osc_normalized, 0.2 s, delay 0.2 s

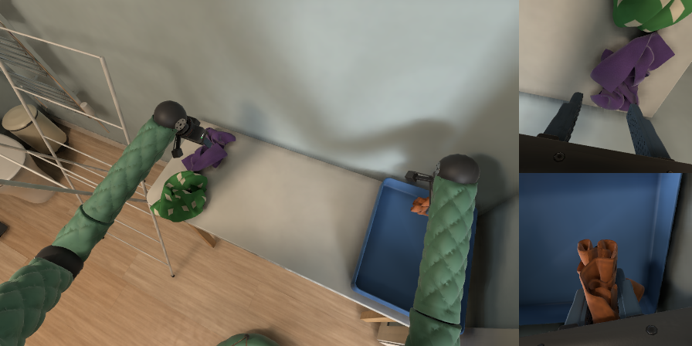R 848 -323 134, 2 -14 -99, 99 16 0, 22. L 758 441 191, 30 1 -95, 0 100 1, 55. Base. Camera 368 -44 953, 41 27 -87, 43 -90 -8

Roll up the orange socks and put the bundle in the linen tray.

[0.021, -0.089, -0.045, -0.007, -0.010, -0.088, 0.69, 0.000, 0.000, 0.000, 0.000, 0.000, 0.000, 0.00, 0.000, 0.000, 0.000]
